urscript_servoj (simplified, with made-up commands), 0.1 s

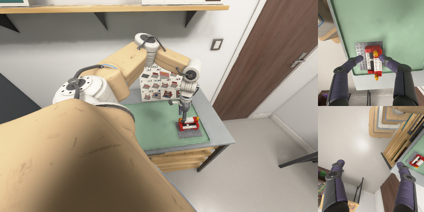R joints 149 27 -103 114 -83 54 85, 283 -201 456, 0 0 -100, 0 100 0, 126, tips 0 -74 146, 0 74 147. L joints 97 45 -113 98 -71 2 24, 391 338 140, 0 0 -100, 48 88 0, 38, tips 0 28 146, 0 -27 147. Torso joints 603. Base. Head 58 46. Camera 60 68 654, 37 59 -72, 84 -54 0
right: servoj([2.6034, 0.4729, -1.7909, 1.9969, -1.4494, 0.9342, 1.4783])
right: rq_move(0)
right: set_thumb([0.000, -0.074, 0.146])
right: set_index([0.000, 0.074, 0.147])
left: servoj([1.6858, 0.7811, -1.9679, 1.7122, -1.2426, 0.0263, 0.4243])
left: rq_move(178)
left: set_thumb([0.000, 0.028, 0.146])
left: set_index([0.000, -0.027, 0.147])
set_torso([0.603])
set_base([0.000, 0.000, 0.0000])
set_head([1.0061, 0.8000])

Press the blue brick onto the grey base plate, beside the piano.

left: servoj([1.6950, 0.9502, -1.9898, 1.8816, -1.2422, -0.0365, 0.3278])
left: rq_move(162)
left: set_thumb([0.000, 0.031, 0.146])
left: set_index([0.000, -0.031, 0.147])
set_base([0.000, 0.000, -0.0002])
